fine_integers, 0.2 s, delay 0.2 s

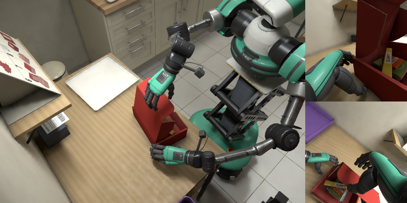R 603 23 1102, -4 0 -100, 99 12 -4, 60, tips 14 9 125, 21 84 125, 4 85 125, -13 85 122, -28 87 109. L 639 90 864, 2 -66 -75, -85 38 -37, 83, tips 15 2 124, 21 -96 125, 4 -96 126, -12 -96 122, -28 -96 107. Base. Camera 887 446 1785, -30 -52 -80, -85 53 -3
60277,2326,110229,-20657,-23280,349,6038,1442,896,12484,2091,8399,12536,441,8470,12527,-1278,8538,12191,-2751,8697,10925,63914,8966,86417,13015,-23287,9033,8306,1511,210,12390,2105,-9580,12514,435,-9613,12561,-1249,-9636,12166,-2761,-9614,10652,0,0,0

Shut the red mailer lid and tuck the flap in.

61970,2161,109960,-20659,-23074,671,6055,1434,921,12496,2094,8380,12535,408,8499,12524,-1281,8518,12191,-2748,8668,10918,63912,8996,86462,13012,-23292,9035,8288,1508,263,12426,2055,-9577,12515,436,-9564,12558,-1244,-9692,12205,-2794,-9655,10606,-5,1,-2
